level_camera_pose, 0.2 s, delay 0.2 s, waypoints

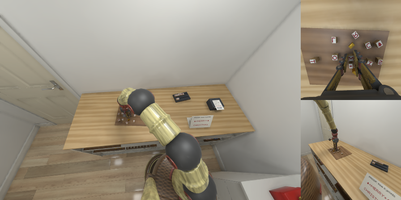R -210 941 431, 0 100 0, -100 0 -5, 19. Base. Camera 1833, 0 84 55, 100 0 0
R447735358500600500400500495019 B500500500

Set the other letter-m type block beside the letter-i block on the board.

R448729358500600500400500494013 B500501500
